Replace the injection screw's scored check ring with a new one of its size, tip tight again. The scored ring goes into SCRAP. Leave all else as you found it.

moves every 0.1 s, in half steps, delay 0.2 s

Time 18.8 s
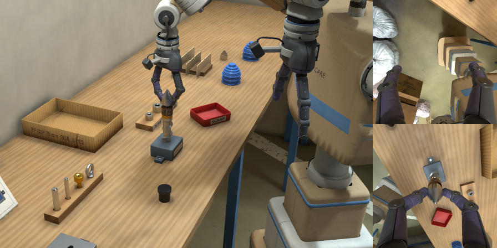C529 R486647547500600501426499568023t500480646i500520647e530562584 L547605449500600500486500599126t500575646i500426647e597540426

Rt500512495i500481493
R503498503500502500500t500504499i500493498
R503498503500506500500t500499500i500501500
R503498503498510501500t500497500i500503500
R503498503498520501500t500495500i500504500
R502498504500554500500t500492500i500507500
R502498504500588500500t500494500i500505500
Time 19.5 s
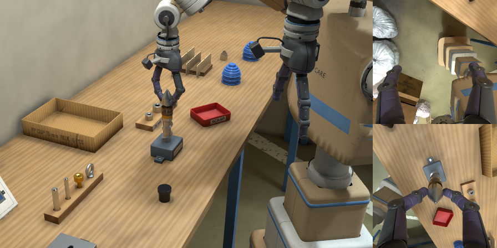C529 R486647546500600500429499571028t500479646i500523647e530562584 L547605449500600500486500599126t500575646i500426647e597540426

R502498504500604500500t500497500
R502498504500606500500
R503498503500606500500
R503498503500608500500e496512495
R503498503500606500500
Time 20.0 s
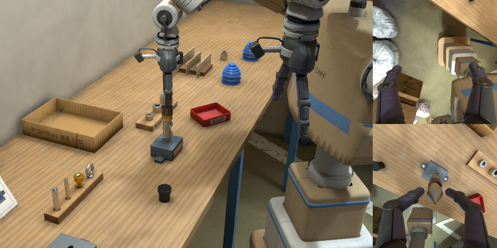C529 R487647547500600500500500600041t500471646i500528647e527566585 L547605449500600500486500599126t500575646i500426647e597540426

R503498503500606500500e501502493
R503498503500606500500e503498492
R503498503500606500500e501502493
R502498504500608500500e499504494
R502498504500606500500e499504494
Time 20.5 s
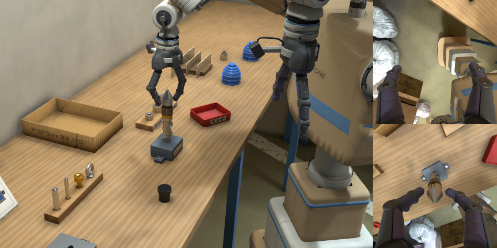C529 R487647546500600500585500553041t500471646i500528647e526568585 L547605449500600500486500599126t500575646i500426647e597540426

R503498503500606500500e499504494
R503498503500608500500e500504496
R503498503500608500500e500502496
R503498503500606500500e500502496
R503498503500606500500e498504496
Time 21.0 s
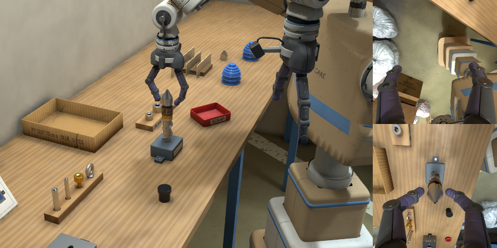C529 R487647546500600500593500464041t500471646i500528647e526568584 L547605449500600500486500599126t500575646i500426647e597540426

R502498504500606500500e498504496
R502498504500606500500e500504496
R503498503500608500500e501502497
R503496503500606500500e501500497
R502496504500606500500e501502497
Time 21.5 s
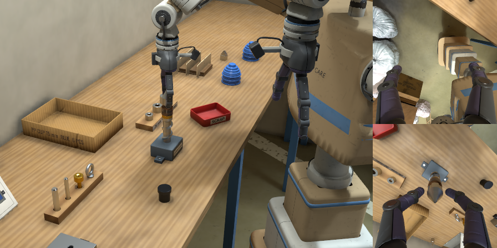C529 R486647545500600500507500400041t500471646i500528647e526568584 L547605449500600500486500599126t500575646i500426647e597540426

R502498504500608500500
R503498503500608500500e499504498
R503498503498606501500e500498500
R503498503501598502500
R503498503500564500500
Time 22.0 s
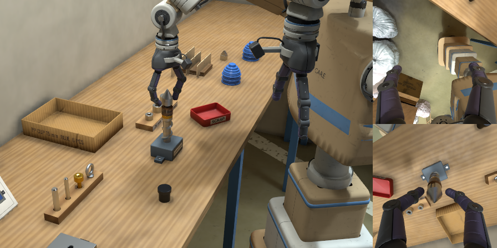C529 R486647546500600500419500442041t500471646i500528647e526568584 L547605449500600500486500599126t500575646i500426647e597540426

hold
hold
hold
Rt500505500i500494500
hold
Rt500505500i500494500
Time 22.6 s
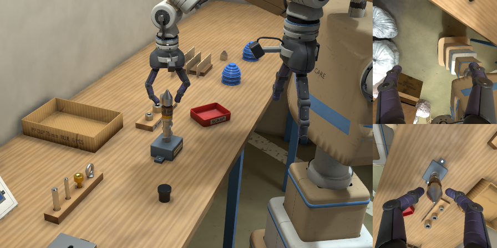C529 R486647546500600500401500486041t500471646i500528647e526569584 L547605449500600500486500599126t500575646i500426647e597540426

Rt500505500i500494500
Rt500505500i500494500
Rt500501500i500494500
R503498503500476500500t500506498i500491497
R503498503500432500500t500512495i500482492
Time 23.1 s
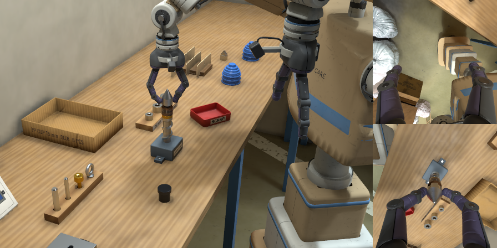C529 R486647546500600500401500485027t500478646i500521647e526569584 L547605449500600500486500599126t500575646i500426647e597540426

R503498503500402500500t500517493i500475488e510484498
R503498503498392501500i500476489
R503498503498392501500t500517494i500475490
R503496503500392500500
R503496503500392500500e508492492
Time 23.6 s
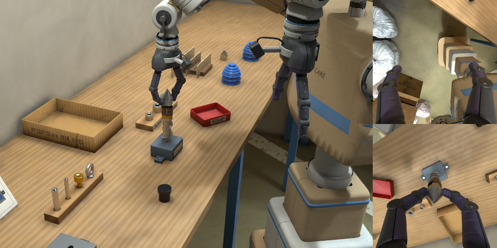C529 R486647546500600500430500428024t500479645i500519646e527566584 L547605449500600500486500599126t500575646i500426647e597540426

R503496503500390500500e502500495
R503496503500392500500
R503498503500392500500e500502496
R503498503500392500500e497508497
R502498504500392500500
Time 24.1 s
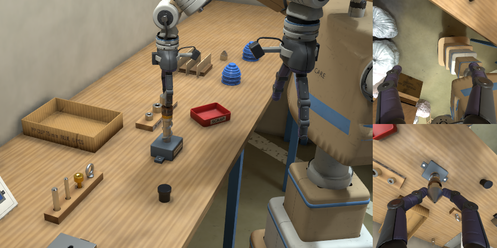C529 R487647545500600500527500404024t500480646i500520647e529563584 L547605449500600500486500599126t500575646i500426647e597540426

R502498504500390500500e500502496
R503496503500390500500e497506499
R503498503498390501500e496506500
R502498504500390500500e499504498
R502498504500392500500e500502496
